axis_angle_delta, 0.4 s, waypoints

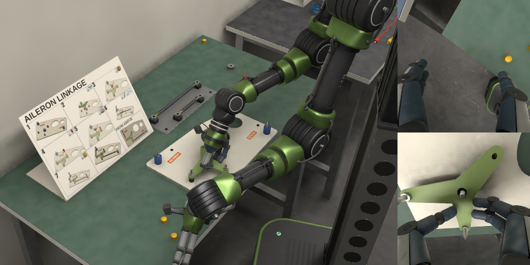R 410 165 34, 0 -1 -100, -36 -93 1, 23, tips 0 -19 127, 12 23 131, -12 20 131. L 413 564 108, 23 24 -94, 16 -97 -20, 126, tips 0 75 145, 12 -74 147, -12 -74 147. Base. Camera 196 1390 1270, 16 -73 -66, -97 -24 2

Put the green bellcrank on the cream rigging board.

right position: 0.0 -0.1 0.3; rotation: 0.46 -0.89 -0.05 0.1; gripper: 0.9; thumb: 0.0 0.5 -0.2; index: 0.0 -0.4 -0.1; middle: 0.0 -0.3 -0.1
left position: 0.0 0.0 0.0
base: 0.0 0.0 0.0
